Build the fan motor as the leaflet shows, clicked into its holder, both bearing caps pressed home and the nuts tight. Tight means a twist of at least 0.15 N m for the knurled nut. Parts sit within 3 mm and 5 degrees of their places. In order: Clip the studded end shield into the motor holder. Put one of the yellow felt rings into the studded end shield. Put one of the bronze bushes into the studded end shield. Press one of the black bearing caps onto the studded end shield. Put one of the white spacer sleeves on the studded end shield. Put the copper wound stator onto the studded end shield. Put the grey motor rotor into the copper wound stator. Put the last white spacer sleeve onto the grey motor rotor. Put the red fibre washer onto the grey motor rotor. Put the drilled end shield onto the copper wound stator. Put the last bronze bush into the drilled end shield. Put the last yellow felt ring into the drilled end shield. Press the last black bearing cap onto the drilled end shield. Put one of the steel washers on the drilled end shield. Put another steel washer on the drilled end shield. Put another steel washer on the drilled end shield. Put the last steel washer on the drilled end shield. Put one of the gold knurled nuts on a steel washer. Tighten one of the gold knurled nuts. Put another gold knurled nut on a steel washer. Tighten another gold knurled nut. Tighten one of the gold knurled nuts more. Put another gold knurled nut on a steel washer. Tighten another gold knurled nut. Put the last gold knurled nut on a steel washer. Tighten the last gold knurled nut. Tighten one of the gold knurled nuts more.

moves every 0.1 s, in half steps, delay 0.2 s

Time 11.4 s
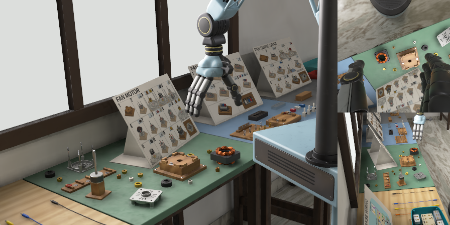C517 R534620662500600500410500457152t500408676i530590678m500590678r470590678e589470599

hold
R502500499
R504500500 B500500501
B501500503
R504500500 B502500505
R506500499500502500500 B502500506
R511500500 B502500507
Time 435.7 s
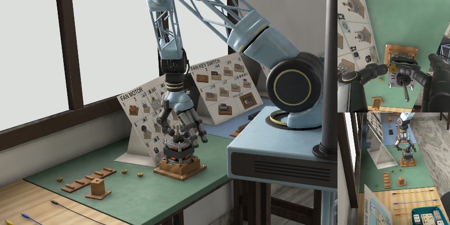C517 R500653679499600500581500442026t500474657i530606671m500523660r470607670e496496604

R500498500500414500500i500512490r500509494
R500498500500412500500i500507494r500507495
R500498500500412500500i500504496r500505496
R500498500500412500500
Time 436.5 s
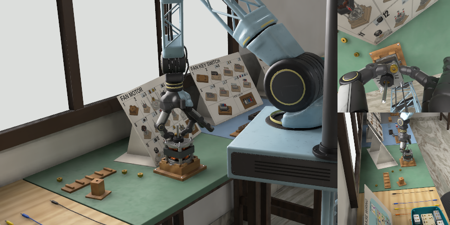C517 R500653679500600500582500558026t500474658i530624657m500523660r470625657e511489614

hold
hold
R502500499498500501500
hold
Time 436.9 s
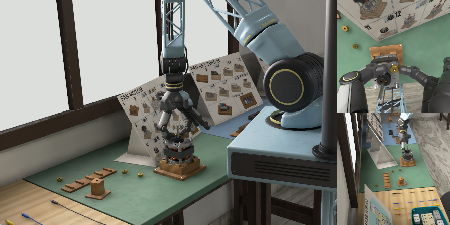C517 R500653679500600500577500564026t500474658i530624657m500523660r470625657e512488614

hold
Rt500502500m500499500
Rt500505500m500495500
Rt500505500
Rt500504500m500495500
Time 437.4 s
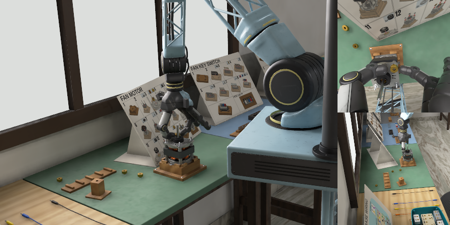C517 R500653679500600499577500564023t500475658i530624657m500522660r470625657e512488615

Rt500503500m500500501
Rt500503500m500501500
Rt500499499m500497499
Rt500501498i500497503m500493497r500497502
R501500502t500503497i500494505m500489495r500493506
Ri500493506r500493506
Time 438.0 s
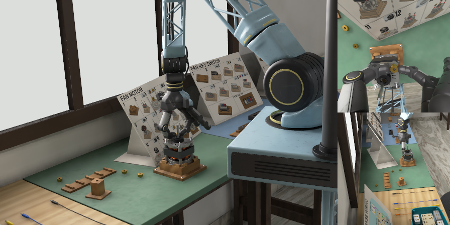C517 R500653679500600499577500564017t500479658i530624657m500519660r470625657e512488615

R497498499500506500500t500505498i500492506m500490496r500492506
R499498498502536499500i500492506r500492506
R499498498502570499500i500492505r500492506
R499500498500586500500i500492505r500492505
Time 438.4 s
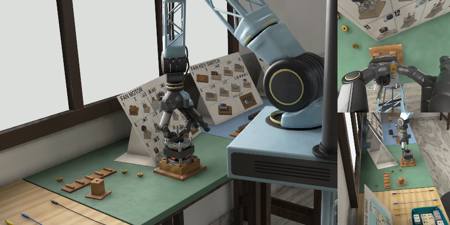C517 R500653679500600499580500560014t500479657i530616664m500517660r470615665e511489614

R500500500500588500500i500492505r500492505
R500498500500588500500i500492505r500493504
R500500500500588500500i500492505r500493504
R500500500500588500500i500491504
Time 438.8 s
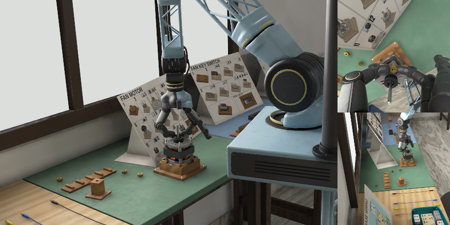C517 R500653679500600499600500501014t500479658i530606670m500517660r470606671e503492608

R500500500502582499500i500492504r500496502
R500500500502550499500
R501500502500518500500r500497501
hold
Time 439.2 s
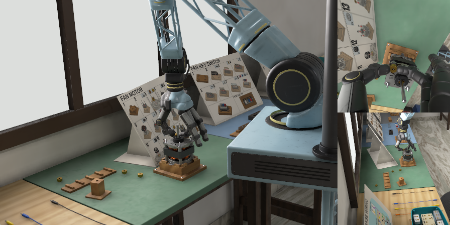C517 R500653679500600500582500443014t500479658i530596675m500517660r470599675e496496603

Rr500497501
Rt500504498m500493496
Rt500501499m500498499r500501500
Rt500499500m500501500
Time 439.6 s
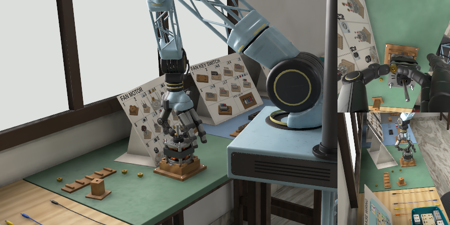C517 R500653679499600500580500440014t500479658i530595676m500517660r470596676e495496604

hold
Rt500499500
Rt500499500m500501500
Rt500497500m500503500
Rt500494500i500510495m500506499r500509495
Rt500495500i500517491m500505500r500516491
Rt500498500i500517490m500503500r500516490
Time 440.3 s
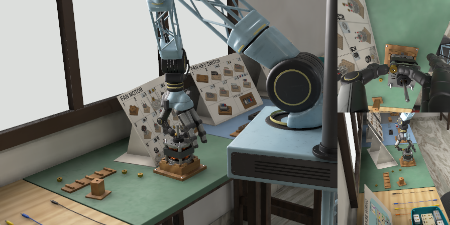C517 R500653679499600500580500440022t500475658i530597675m500521660r470599675e496496604

R499498498500494500500t500501500i500516489r500513491
R500500500500462500500i500514490
R500500500500430500500i500510492r500507494
R501498502500414500500i500506495r500505496
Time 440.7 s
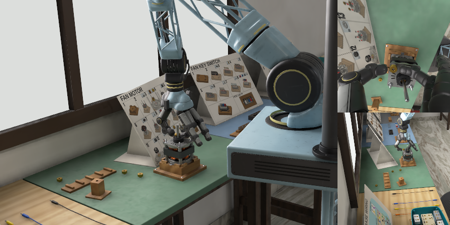C517 R500653679500600500587500450027t500474657i530619662m500524660r470616664e497495605

R500498500500412500500r500505496
R499500498500412500500
R500500500500414500500r500505496
R500500500500414500500
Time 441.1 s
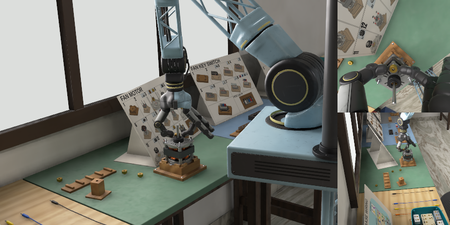C517 R500653679500600500599500514026t500474658i530625657m500524660r470621661e505491610

R499498498500418500500
R500498500500450500500
R500500500498484501500
hold
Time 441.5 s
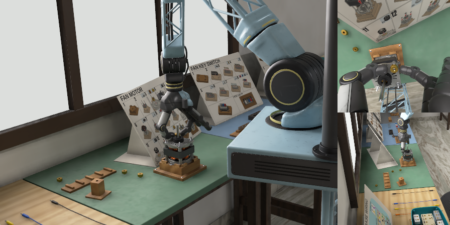C517 R500653679500600500577500563026t500474658i530625657m500524660r470624657e511488614

hold
hold
Rt500503500m500497500
Rt500505500m500495500
Rm500495500
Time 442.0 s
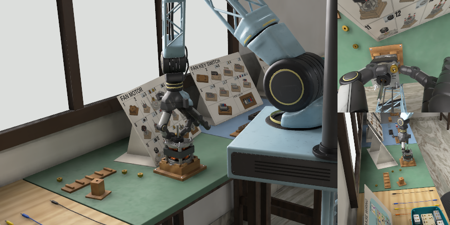C517 R500653679500600499577500564026t500474658i530625657m500524660r470624657e512488615

Rt500504500m500495500
Rm500499500
Rt500499500
R500500500500520500500t500500499i500499501m500496498r500499501
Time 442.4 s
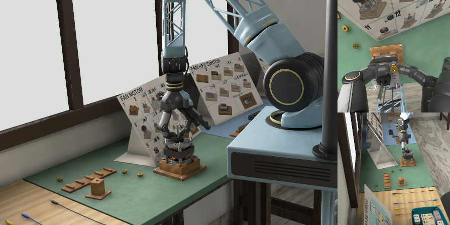C517 R500653679500600499577500563017t500479658i530625657m500519661r470624657e512488615

R502500499500554500500t500502498i500494505m500492496r500495504
R499500498500578500500t500504497i500493506m500490495r500493506
R499500498502588499500t500504498i500492506r500492506
R499500498502588499500t500505498i500492506m500491496r500492506
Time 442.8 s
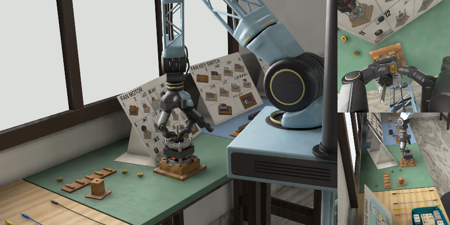C517 R500653679500600499594501534015t500479657i530620661m500517659r470620661e508490612

R499500498500588500500i500492506r500492506
R500500500500588500500i500492505r500492505
R500498500500588500500t500505498i500492505r500492505
R500500500500566500500i500492505r500492505
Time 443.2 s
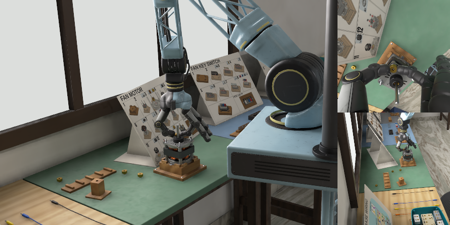C517 R500653679499600500595501467014t500479657i530610668m500517659r470610668e499494606

R500500500500532500500i500492505r500492505
Ri500492504r500493504
hold
hold
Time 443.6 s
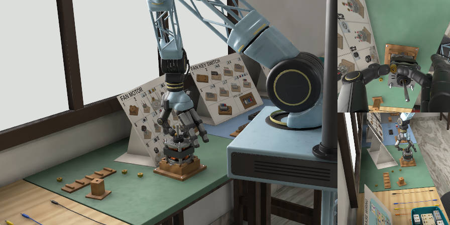C517 R500653679499600500580501440014t500479657i530600674m500517659r470601674e496496604

Rt500503499i500501500m500496498r500499500
Rt500499500i500503499m500499500r500501499
Ri500502499m500501500r500502499
Rt500499500
Rt500499500m500501500
Rt500499500
Rt500495500m500504500
hold
Rt500497500i500505498r500504498
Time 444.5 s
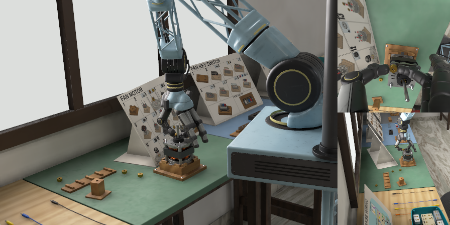C517 R500653679499600500580501440018t500477657i530600674m500519660r470601674e496496604

Ri500514491m500502500r500514491
R500500500500480500500i500516490r500516490
R500500500500444500500t500501501i500514490r500515489
R501500502500420500500t500501501i500511491r500511491
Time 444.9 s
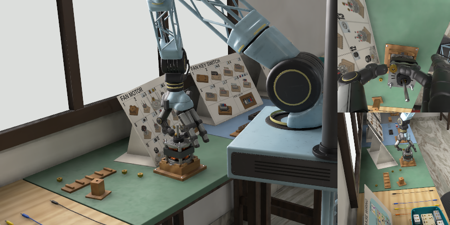C517 R500653679499600500581501442026t500474657i530609669m500523660r470609669e496496604

R501498502500412500500r500505496
R500498500500412500500i500503497r500509492
R500498500500414500500i500506495r500505496
R502500499500414500500i500507494r500503497
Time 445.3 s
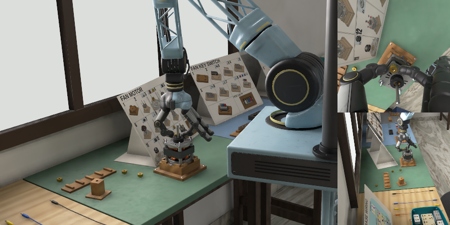C517 R500653679500600500600500497026t500474658i530618663m500523660r470620661e504492610

R500500500500412500500i500508493
R500498500500432500500i500503497
R500498500500468500500r500503497
hold
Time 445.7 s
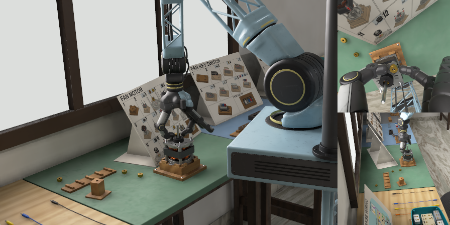C517 R500653679500600500581500558026t500474658i530625657m500523660r470622659e511489614

hold
hold
Rt500502500m500498500r500503497
Rt500505500m500495500
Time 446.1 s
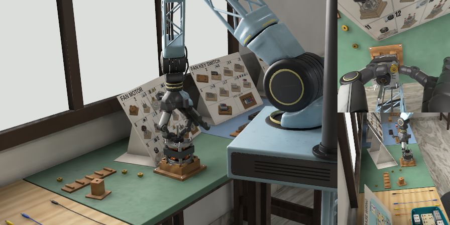C517 R500653679500600500577500564026t500474658i530624657m500523660r470622659e512488615

hold
Rt500504500m500495500r500503497
Rt500503500m500499500
Rt500499499m500499499
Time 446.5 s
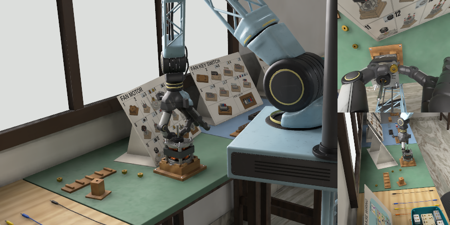C517 R500653679500600500577500564018t500478658i530624657m500519660r470621660e512488615

Rt500501498i500497503m500495497r500502498
R500502500t500503497i500493506m500491496r500498502
R500500500500506500500t500504498i500493506m500490496r500494505
R499500498500536500500t500505498i500492506r500493506
R499500498500570500500i500492506r500492506
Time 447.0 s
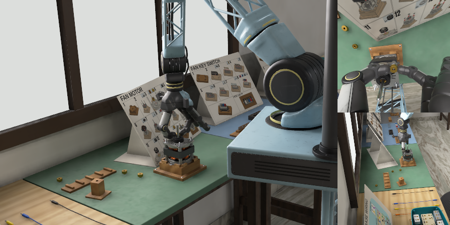C517 R500653679500600500577500563015t500479657i530620661m500517659r470619662e511489615

R499500498500586500500t500505498i500492506m500491496r500494504
R500500500500588500500i500492505r500495503
R500500500500588500500i500492505r500496503
R500500500502588499500i500493504r500495503
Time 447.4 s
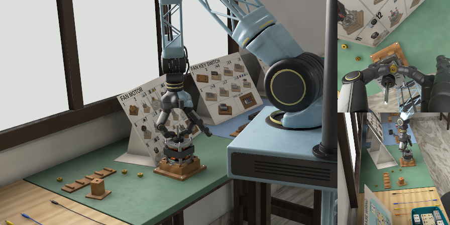C517 R500653679500600499599500517014t500480657i530611668m500517659r470610669e504491610

R500500500502588499500i500492504
R500500500500580500500r500499501e458524471
R500500500500550500500i500494503r500498501e472516482
Ri500494502r500499501
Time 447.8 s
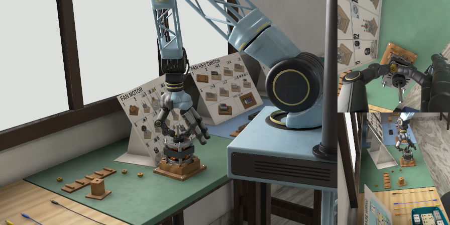C517 R500653679500600500588500453014t500479657i530601673m500517659r470604672e496496604

Rr500500499
hold
R500498500500500500500t500504498m500493497r500502499
Rt500501499i500501500m500498499r500504498
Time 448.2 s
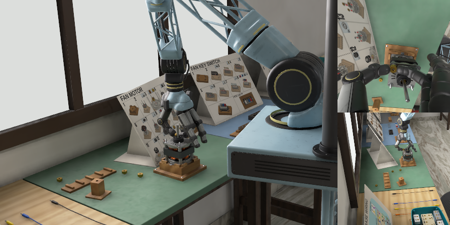C517 R500653679500600500580500441014t500479657i530594676m500517659r470603673e494497603

R500500500t500499500m500500499r500504498
Rm500501500
Rt500499500
Rt500499500m500501500
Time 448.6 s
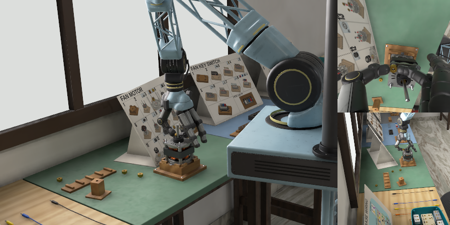C517 R500653679500600500580500440016t500478658i530595676m500518660r470605672e494497603

Rt500497500m500503500
Rt500495500m500504500
Rt500496500i500502499r500503498
Rt500498500i500515492m500503500r500511493
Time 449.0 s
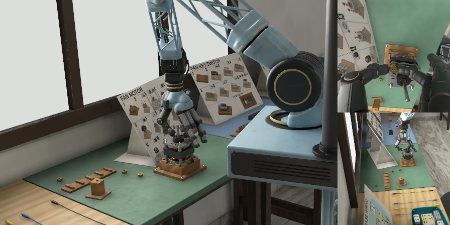C517 R500653679500600500580500440022t500476657i530595676m500521660r470603674e495497603

R500500500500494500500i500517491r500516488
R500500500500462500500i500516490r500515489
R500500500500430500500i500515490r500509493
R503500501500416500500i500512491r500506495
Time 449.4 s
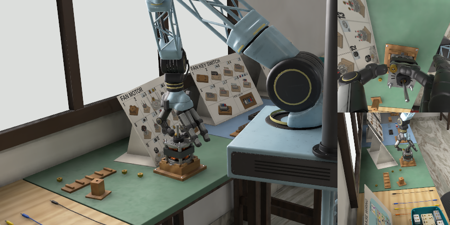C517 R500653679500600500590500457027t500474657i530613666m500524660r470614666e496496604

R500498500500412500500i500508493r500505496
R500498500500412500500i500504496
R500498500500412500500r500505496
R500500500500414500500r500505496
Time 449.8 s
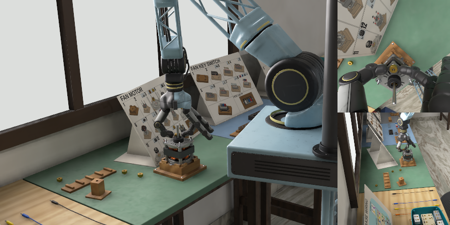C517 R500653679500600500599500513027t500473657i530623658m500524660r470618663e504491610

R500500500498420501500r500505495
R500498500498450501500
R500500500500482500500r500505496
hold
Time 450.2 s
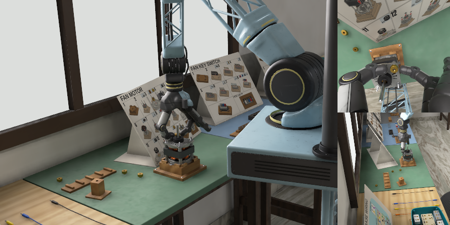C517 R500653679500600500578500563027t500473657i530624657m500524660r470620661e511489614

hold
Rr500503497
hold
Rt500502500m500499500r500501499
